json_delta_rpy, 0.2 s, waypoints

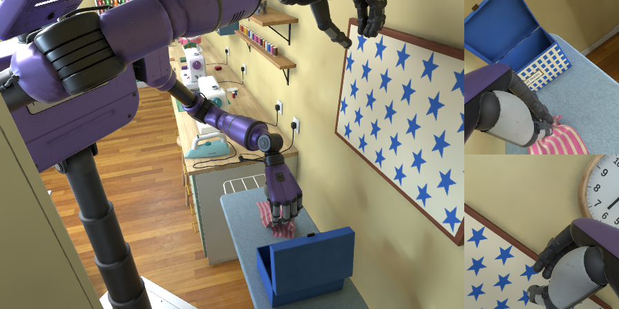R 791 508 1716, 37 37 -85, 60 60 53, 31, tips 26 54 218, 37 110 219, 7 110 219, -22 111 213, -48 114 191. L 587 444 945, 2 -2 -100, -71 71 -3, 0, tips 26 -72 218, 36 -92 221, 7 -87 219, -22 -88 213, -48 -92 192. Camera 1003 -496 1944, -47 70 -54, 85 52 -6

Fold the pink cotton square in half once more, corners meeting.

{"right": {"position": {"x": -1.0, "y": 0.4, "z": 0.2}, "rotation": {"roll": -0.2, "pitch": 0.2, "yaw": 0.4}, "grip": 0.19, "thumb": {"thumb_x": 0.0, "thumb_y": -0.2, "thumb_z": 0.0}, "index": {"index_x": -0.4, "index_y": 0.9, "index_z": -0.1}, "middle": {"middle_x": -0.1, "middle_y": 0.7, "middle_z": -0.3}, "ring": {"ring_x": -0.1, "ring_y": -0.4, "ring_z": -0.3}, "little": {"little_x": 0.0, "little_y": -0.6, "little_z": 0.0}}, "left": {"position": {"x": 0.7, "y": -1.6, "z": -2.9}, "rotation": {"roll": 0.7, "pitch": 0.3, "yaw": 0.0}, "thumb": {"thumb_x": 4.1, "thumb_y": -34.9, "thumb_z": -14.7}, "index": {"index_x": -2.0, "index_y": 22.6, "index_z": -9.4}, "middle": {"middle_x": 0.8, "middle_y": 9.2, "middle_z": -4.7}, "ring": {"ring_x": 0.0, "ring_y": 0.1, "ring_z": 0.0}, "little": {"little_x": 0.1, "little_y": 0.0, "little_z": 0.0}}}
